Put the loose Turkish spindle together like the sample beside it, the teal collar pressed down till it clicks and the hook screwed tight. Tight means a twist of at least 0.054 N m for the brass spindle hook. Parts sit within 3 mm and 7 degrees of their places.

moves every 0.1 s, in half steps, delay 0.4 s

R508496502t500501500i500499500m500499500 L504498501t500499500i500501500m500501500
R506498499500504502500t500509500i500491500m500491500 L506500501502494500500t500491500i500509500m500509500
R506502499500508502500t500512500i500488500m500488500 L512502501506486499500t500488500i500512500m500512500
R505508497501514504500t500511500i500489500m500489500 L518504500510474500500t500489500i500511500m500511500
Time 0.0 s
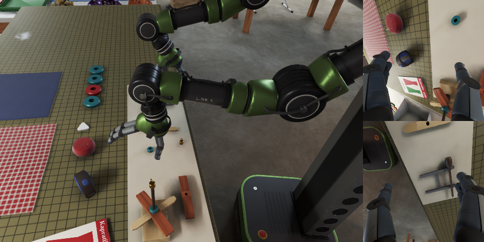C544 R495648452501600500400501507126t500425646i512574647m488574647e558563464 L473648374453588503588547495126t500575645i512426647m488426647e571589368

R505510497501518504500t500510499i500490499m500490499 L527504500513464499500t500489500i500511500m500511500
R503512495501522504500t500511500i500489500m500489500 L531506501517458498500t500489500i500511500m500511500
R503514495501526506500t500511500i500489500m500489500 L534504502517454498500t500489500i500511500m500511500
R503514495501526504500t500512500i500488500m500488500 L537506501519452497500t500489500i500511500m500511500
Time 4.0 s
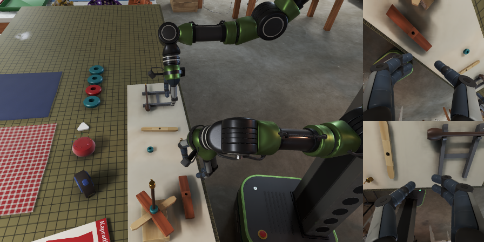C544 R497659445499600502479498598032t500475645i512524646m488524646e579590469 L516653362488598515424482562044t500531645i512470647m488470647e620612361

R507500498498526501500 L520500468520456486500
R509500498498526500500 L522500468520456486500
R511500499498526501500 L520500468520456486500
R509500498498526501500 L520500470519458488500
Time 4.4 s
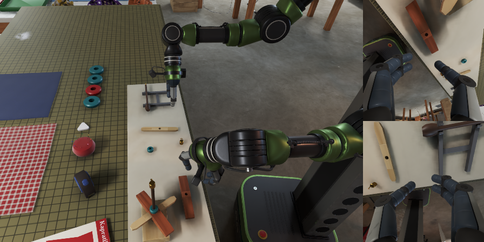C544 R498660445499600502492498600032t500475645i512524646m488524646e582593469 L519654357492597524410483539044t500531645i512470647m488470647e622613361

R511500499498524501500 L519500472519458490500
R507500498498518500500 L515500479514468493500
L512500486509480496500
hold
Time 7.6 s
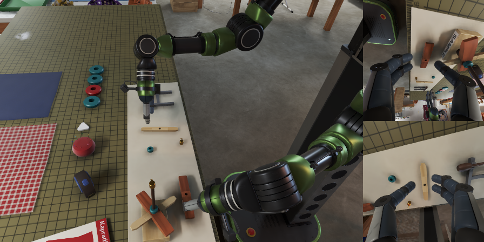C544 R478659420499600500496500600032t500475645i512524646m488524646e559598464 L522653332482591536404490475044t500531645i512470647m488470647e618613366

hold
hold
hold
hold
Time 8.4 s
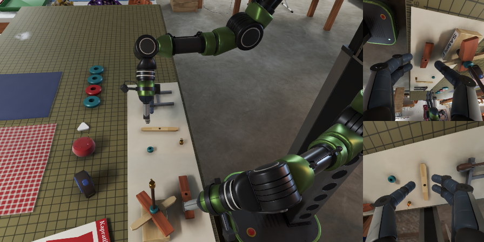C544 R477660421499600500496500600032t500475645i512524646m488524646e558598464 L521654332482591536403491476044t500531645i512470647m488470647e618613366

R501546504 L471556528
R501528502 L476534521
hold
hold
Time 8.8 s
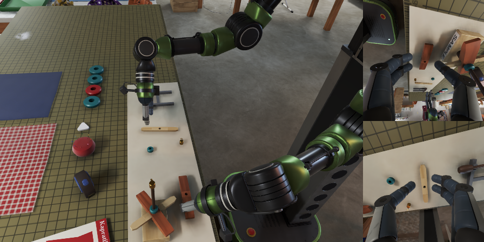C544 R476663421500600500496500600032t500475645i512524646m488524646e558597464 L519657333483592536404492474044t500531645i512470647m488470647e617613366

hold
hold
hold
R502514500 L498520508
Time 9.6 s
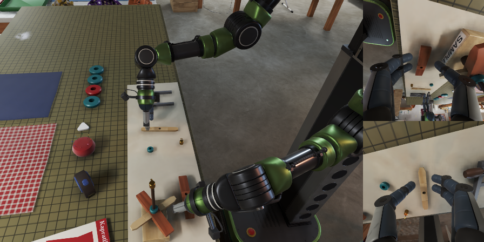C544 R476669421500600500496500600032t500475645i512524646m488524646e557597464 L515665336484593534404494473044t500531645i512470647m488470647e616613365

R502512500 L500518510
hold
hold
hold
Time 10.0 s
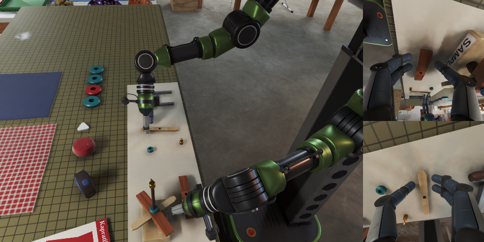C544 R476674421500600500496500600032t500475645i512524646m488524646e555595464 L514671338485593534404495472044t500531645i512470647m488470647e615613365

R502500500
hold
Rt500504500i500495500m500495500 Lt500496500i500505500m500505500
hold
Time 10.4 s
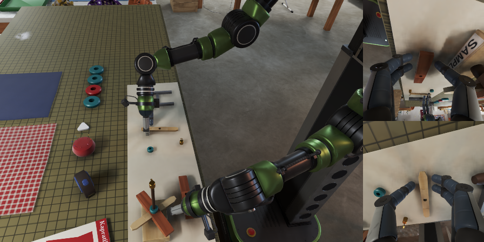C544 R476675421499600500496500600032t500475645i512524646m488524646e555595463 L514674339485593534404494472044t500531645i512470646m488470647e615613366

Rt500504500 Lt500496500m500505500
Rt500504500i500495500m500495500 L500500500t500496500i500505500m500505500
Rt500504500i500495500m500495500 Lt500496500m500505500
Rt500504500 Lt500496500i500504500m500505500
Rt500504500i500495500m500495500 Lt500496500i500504500m500505500
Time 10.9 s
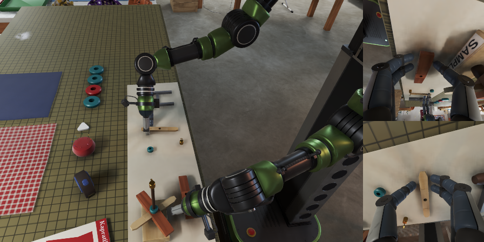C544 R476675421500600500496500600026t500477645i512521646m488521646e554595463 L514674340485593534404495472038t500528645i512473646m488474647e615613366

Rt500504500i500495500m500495500 Lt500496500i500504500m500505500
Rt500504500i500495500m500495500 Lt500496500i500504500m500505500
Rt500501500i500499500m500499500 Lt500501500i500504500m500500499
Rt500513494i500491496m500490496 Li500504500m500500499
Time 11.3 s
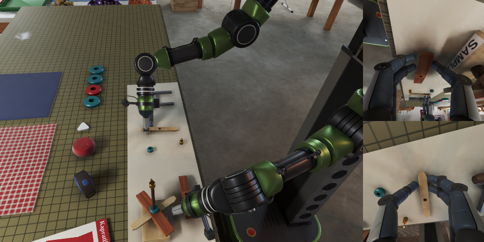C544 R476675420500600500496500600019t500481645i512516646m488516646e554595463 L514674339485593534404495472030t500524645i512477646m488478647e615613365

Rt500526487i500481491m500481491 Li500504500
Rt500533480i500474486m500474486 Li500504500
Rt500531482 Li500499500
Rt500526485i500477488 Lt500486495i500508497m500509497
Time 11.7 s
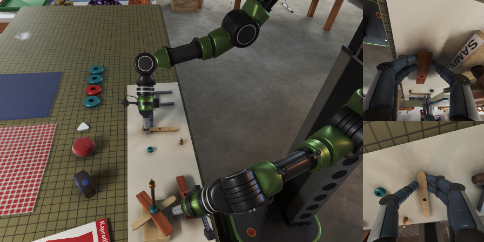C544 R476675421500600500496500600015t500482646i512514647m488514647e554595463 L514674339485593534404495472025t500523645i512481646m488481647e615613365

Rt500526484i500478489m500478489 Lt500473489i500518493m500519493
Rt500527483i500480490m500479490 Lt500466483i500526488m500526489
Ri500479490m500479490 Lt500474488i500523490m500522491
Lt500480491i500520492m500519493
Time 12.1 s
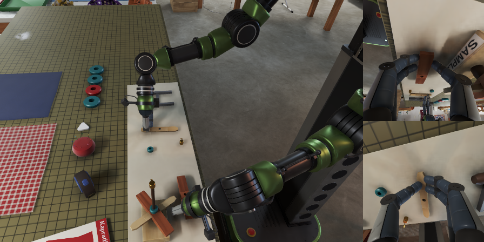C544 R476675420499600500496500600003t500489643i512509644m488509644e554595463 L514674339485593534404495472025t500524645i512483646m488481646e615613365

hold
hold
R502482500 L516478500500502500500
R499458498498502501500 L533454500501506502500
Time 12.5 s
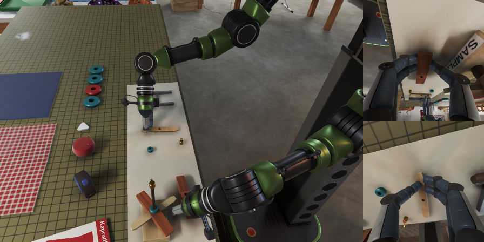C544 R476675421499600500496500600002t500488643i512507643m488508644e554595463 L514674339485593534404495472020t500519644i512483646m488482646e615613365

R486432488493508504500 L551434510503516503500
R476418480489514512500 L557428528507528506500
R469426474486518517500 L527442558507538504500t500476489i500523490m500522491
R468444470484522523500i500482491m500482491 L486462581505544503500t500473487i500525488m500524489
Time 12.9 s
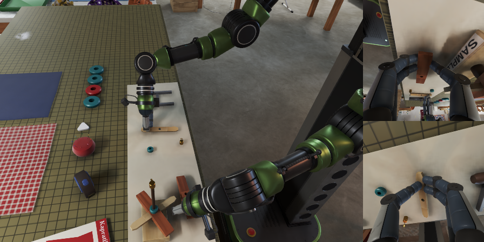C544 R476674421500600500496500600001t500488643i512506643m488507643e554595463 L514673339485593534404494473020t500520644i512483646m488482646e615613366

R470464472484524525500 L441482597500542498500t500470485i500527487m500527488
R471472474484524525500 L417494603497538497500
R473474475484524525500 L405498609493532496500
R475472475481526526500 L404496612491528496500t500471485i500527487
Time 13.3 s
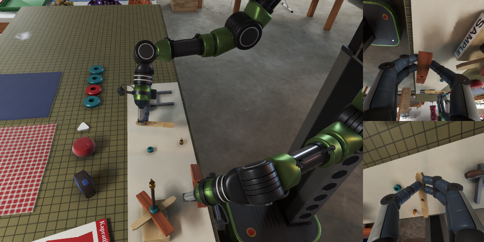C544 R472662417493600494503506600001t500488643i512506643m488507643e557597464 L521662344488591539401493487020t500519644i512483646m488482646e620613368

R477470476481526528500 L406492613493528496500
R481472477481524528500 L413490612495528497500
R489474479484520525500 L424490599497530495500
R498476483487516519500 L437492579499528496500
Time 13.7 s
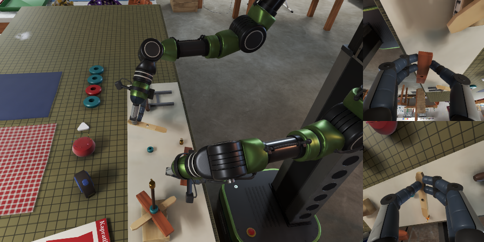C544 R467658413481597488514515598001t500488643i512506643m488507643e562600465 L510662358497592539400494506019t500519644i512483646m488482646e611612366

R512482486491512512500 L457494551501522496500
R522486487 L475496527
R523492491 Lt500473487i500526488m500525489
Lt500478491i500521491m500520491
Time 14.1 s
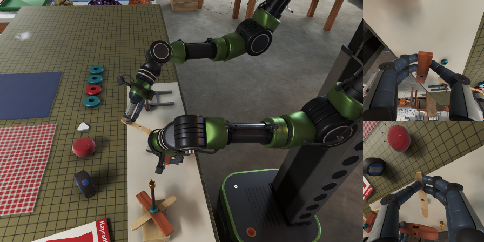C544 R462653408463591482524528593001t500488643i512506643m488507643e568603465 L495661377507594535403498524019t500519644i512483646m488483646e596609366

R508496500500500502500 Lt500480492i500520492m500519492
hold
R502500500
hold
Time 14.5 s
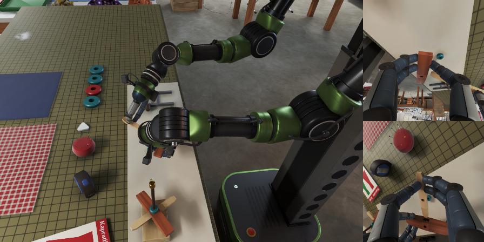C544 R465651406459589481527532591001t500488643i512506643m488507643e573606466 L490660382511593534405499531019t500519644i512483646m488483646e587606367

hold
hold
R502498499
hold
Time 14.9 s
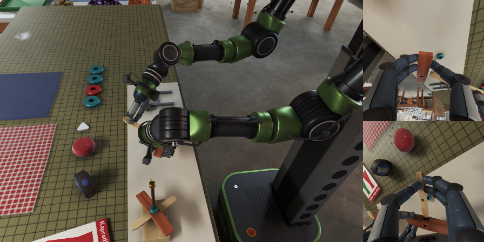C544 R465651406458589480527532591001t500488643i512506643m488507643e573606466 L490660382510593535405499531020t500520644i512483646m488482646e587606367

hold
R502500500
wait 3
R507500504490496506500
R511500507481492510500
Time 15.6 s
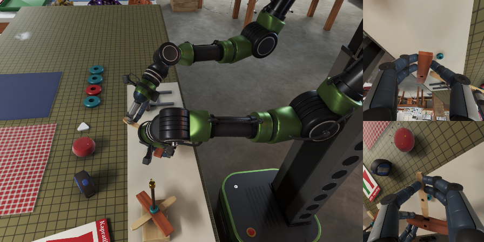C544 R465651406458589480527532591002t500488643i512506643m488507643e573606466 L490660382510593535405499531020t500520644i512483646m488482646e587606367

R511502507479492509500
R507498506486494507500 L501498502
R504500501
hold
R502500499498500501500
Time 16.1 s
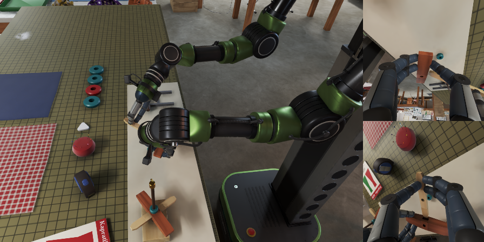C544 R466651406457586475523538589002t500488643i512506643m488507643e575607467 L490660382510593535405499531020t500520644i512483646m488482646e587606367

R502498500
hold
hold
hold
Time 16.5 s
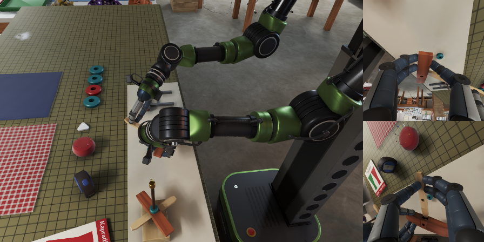C544 R466652407455584470521542588002t500487643i512506643m488507643e576607468 L490660382510593535405499531020t500520644i512483646m488483646e587606367

R502498499
R505496497
R507496498500498502500
R507496498
R506494499
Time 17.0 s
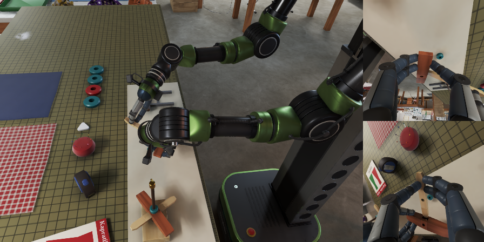C544 R466652407455584469521543588002t500487644i512506643m488507643e577607469 L490660382510593535405499531020t500520644i512483646m488482646e587606367

R504492499500500500500
R504492501499500498500
R502496500499500496500 Lt500481493i500520491m500520491
R500504502497500489500
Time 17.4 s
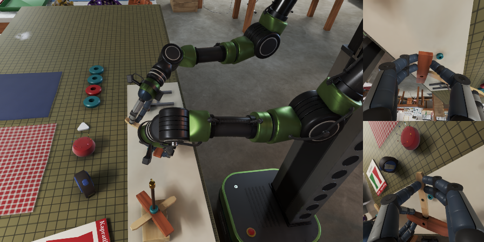C544 R467651406454584469520543588002t500487644i512506643m488507643e577608469 L490660382510593535405499531020t500520644i512483646m488482646e587606367

R497512503494500484500
R495522503490500475500
R493528502489500470500
R495532503487500468500
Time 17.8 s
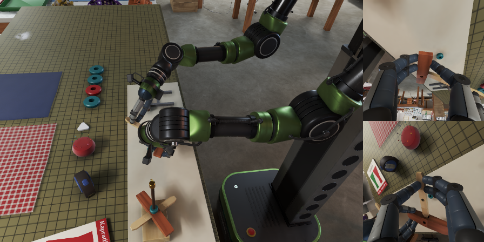C544 R467651406456584469520544588002t500487644i512506643m488507643e577608469 L490660382510593535405499531020t500520644i512483646m488483646e587606367

R495530503489500469500
R500526502490498473500
R502522500491498477500
hold
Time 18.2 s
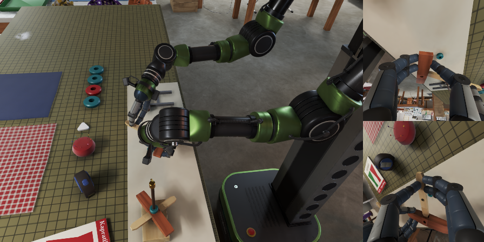C544 R466654406467587464526545585002t500487644i512506643m488507643e572606468 L490660382510593535405499531020t500521645i512484646m488483646e587606367

R504506501
hold
hold
hold
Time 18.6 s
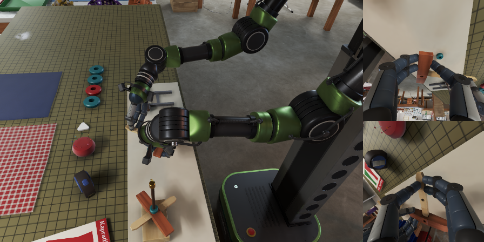C544 R466659406480589459532545583002t500487644i512506643m488507643e565602468 L490660382510593535405499531020t500521645i512484646m488483645e587606367

R516504496499502494500
R529508491499502489500
R543508486497502489500
R549504485498500493500
R551500484
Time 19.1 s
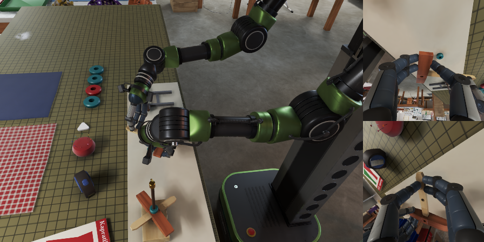C544 R466660406482589459533545583002t500487644i512506643m488507643e564602468 L490660382510593535405499531020t500521645i512484646m488483645e587606367

R554498482
R554496482
R552498482
R545498484
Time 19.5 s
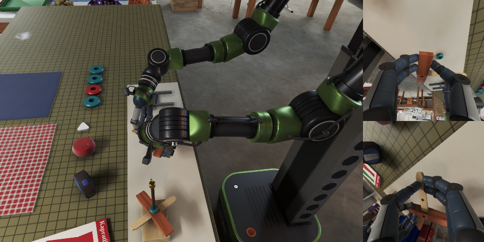C544 R471661404486590458536544582003t500487644i512506643m488507643e567603468 L490660382510593535405499531020t500521645i512484646m488483645e587606367

R534498488 Lt500478491i500520492m500520491
R522498493 Lt500479492i500519492m500519492
R514498495
hold
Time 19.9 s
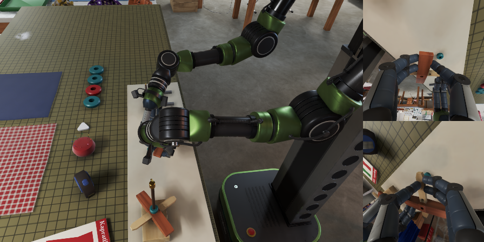C544 R480661401486590458536544582003t500487644i512506643m488507643e574607468 L490660382511593535405499531020t500521645i512484646m488483645e587606367

hold
hold
R504498499
hold
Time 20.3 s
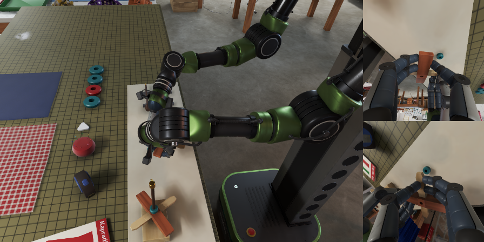C544 R484661400486590458536544582003t500487644i512506643m488507643e578608469 L490660382510593535405499531020t500521645i512484646m488483645e587606367

hold
hold
hold
hold
hold
R500498500
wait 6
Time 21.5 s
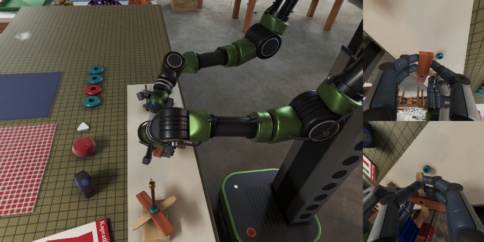C544 R484661399487590457536544582003t500487644i512506643m488507643e578608469 L490660382510593535405499531020t500521645i512484646m488483645e587606367

R500498500
hold
R498500500
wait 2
Lt500476490i500521491m500521490
R501498502 Lt500472487i500524489m500524488
Lt500469485i500526488m500526487
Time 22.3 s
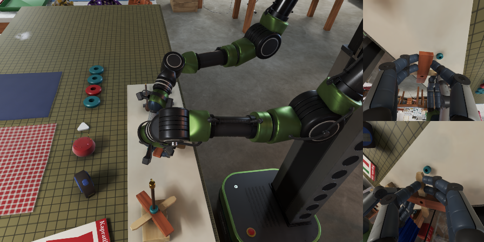C544 R484661399487590457536544582003t500487644i512506643m488507643e578608468 L490660382510593535405499531020t500521645i512484646m488483645e587606367

hold
Lt500472487i500524489m500524488
Lt500477491i500519492m500520491
Lt500479492i500518493m500518492
Rt500516492i500490496m500490496
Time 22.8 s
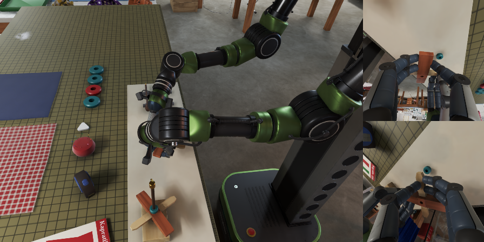C544 R484661399487589457536544582003t500487644i512506643m488507643e578608468 L490660382510593535405499531019t500521645i512484645m488484645e587606367

Rt500500499i500499500m500499500
Rt500498500i500501500m500501500
Rt500498500i500503500m500503500
Rt500497500i500504500m500504500
Rt500491500i500512501m500512501
Rt500488501i500516502m500516502
Ri500515502m500514502
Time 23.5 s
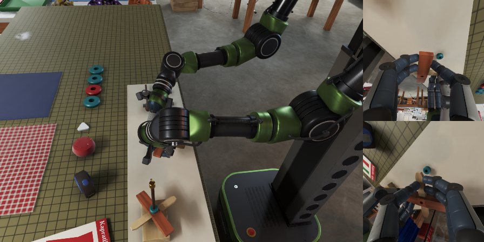C544 R483661400487590457536544582005t500485644i512507644m488507644e578608468 L490660382510593535405499531020t500521645i512484646m488484645e587606367

Ri500510502m500509502
Rt500498501i500506501m500505501
Ri500503501
hold
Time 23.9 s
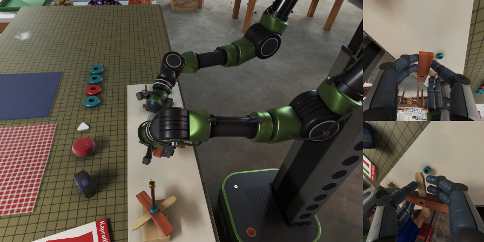C544 R483661399487590457536544582017t500480644i512513644m488514644e578608468 L490660382510593535405499531020t500521645i512484646m488484645e587606367

R494490507501498502500
R478474521503496505500
R466466529508490510500
R463468526514480520500
R468474515518472527500
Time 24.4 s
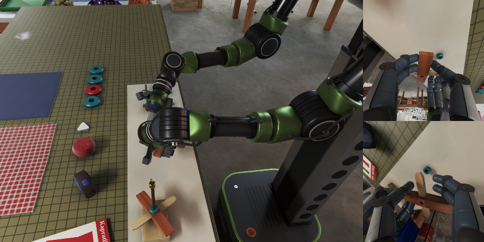C544 R483661399487590458536544582037t500472646i512527646m488526646e578608468 L490660382510593535405499531020t500521645i512484646m488484645e587606367

R476482506521468532500
R479484501521466532500
R482484500521466532500
R482484500521464532500
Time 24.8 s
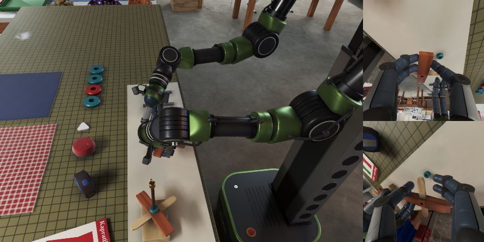C544 R479657403484590460530543585038t500472646i512527647m488527646e575607469 L490660382510593535405499531020t500521645i512484646m488484645e587606367

R482486498521464532500
R482486498521464532500
R483486496519464531500
R484488496519464531500
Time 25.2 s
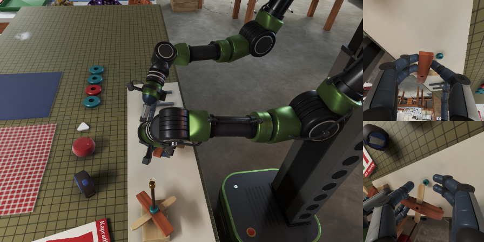C544 R475655404475591467507536593038t500472646i512527647m488527646e572605467 L490660382510593535405499531020t500521645i512484646m488484645e587606367

R487488495521464532500
R489488495521464532500
R491488494521464532500
R491490494521464530500
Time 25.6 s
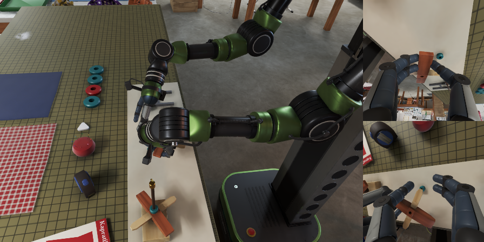C544 R472653403466589471485526596038t500472646i512527647m488527646e569604466 L490660382510593535405499531020t500521645i512484646m488484645e587606367

R492490492521464530500
R494492492521464530500
R495494495522462528500
R495494497524462529500
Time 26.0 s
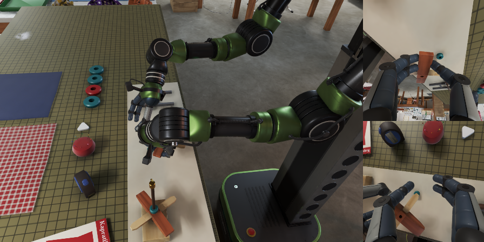C544 R469651403455585473461508592038t500472646i512527647m488527646e568603465 L490660382510593535405499531020t500521645i512484646m488484645e587606367

R495496497524462529500
R497498495524464529500
R497498495524464529500
R497498497522462526500
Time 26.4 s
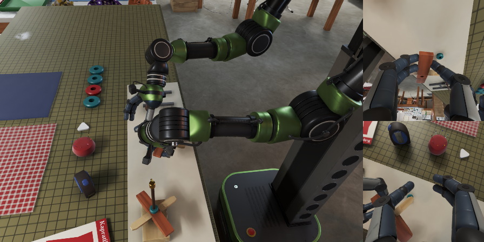C544 R468650401447580473443490582038t500472646i512527647m488527646e567603463 L490660382510593535405499531020t500521645i512484646m488484645e587606367

R496498499522462526500
R496500499522462526500
R496500499524462527500
R496500501525460525500
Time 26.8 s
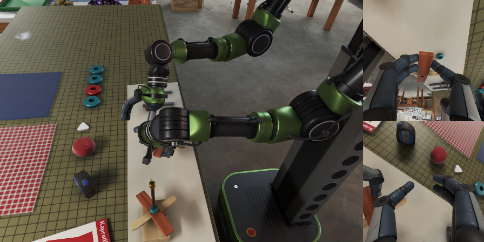C544 R467650401441576472432472568038t500472646i512527647m488527646e567602462 L490660382510593535405499531020t500521645i512484646m488484645e587606367

R495500503525460525500
R495502503523460522500
R495504505523460522500
R495502505523460522500
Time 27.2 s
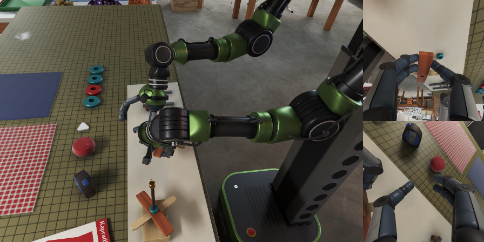C544 R465650400436570467425452545038t500472646i512527647m488527646e567602462 L490660382510593535405499531020t500521645i512484646m488484645e587606367

R494502507524458520500
R494502507524458520500
R494502509524458518500
R496504509522458518500
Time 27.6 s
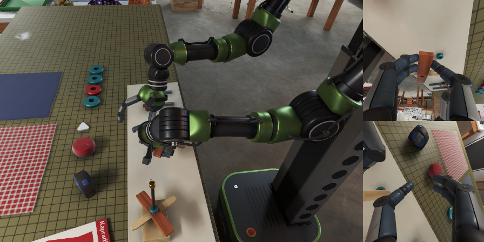C544 R464650401435566463424439524038t500472646i512527647m488527646e566602461 L490660382510593535405499531020t500521645i512484646m488484645e587606367

R496502509523456516500
R496504509523456516500
R496504509523456516500
R497506512523456514500
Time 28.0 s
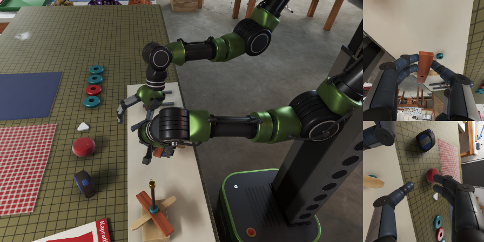C544 R463651401437564456429429498038t500472646i512527647m488527646e565601461 L490660382510593535405499531020t500521645i512484646m488484645e587606367

R499506512521454514500
R501504513522454512500
R503506513522454512500
R503504511518462509500
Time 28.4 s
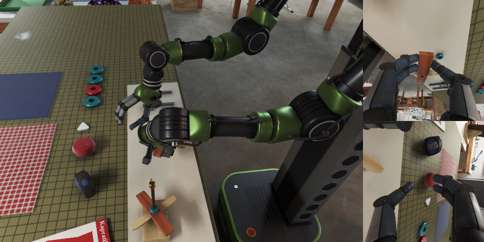C544 R462652403444565449442425470038t500472646i512527647m488527646e563600460 L490660382510593535405499531020t500521645i512484646m488484645e587606367

R504502507513476505500
R503500505
hold
hold
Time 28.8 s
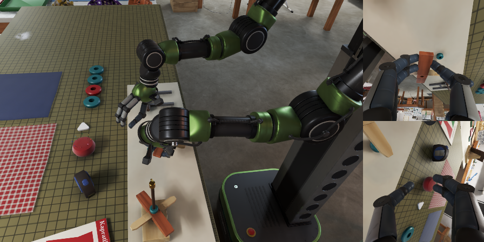C544 R461653404452567444455426450038t500472646i512527647m488527646e561598460 L490660382510593535405499531020t500521645i512484646m488484645e587606367

R502498500
R502498500500498500500
R503500505507486504500
R506504510513472505500
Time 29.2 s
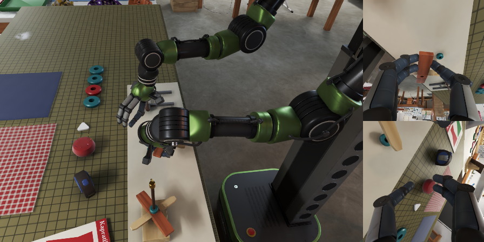C544 R462654406457570442465429439038t500472646i512527647m488527646e560598460 L490660382510593535405499531020t500521645i512484646m488484645e587606367

R509508515518460509500
R511510515523456508500
R513512515523454508500
R513512515525454508500
R515514516525454508500
